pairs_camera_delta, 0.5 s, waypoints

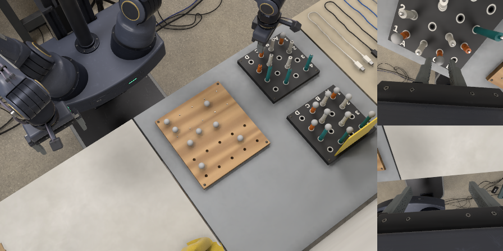R -332 32 1100, 5 40 92, -83 53 -19, 110. L 248 -270 1392, 5 40 92, -50 80 -32, 32. Base. Camera 2063, -5 -40 -92

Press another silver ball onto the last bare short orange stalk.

R: position x=+0 y=+0 z=+0 rotation rx=+0.0 ry=+0.1 rz=+0.0 | L: position x=-64 y=+47 z=-49 rotation rx=-0.1 ry=+0.1 rz=+0.0 | base forward=+0 left=+0 turn_left=+0.0
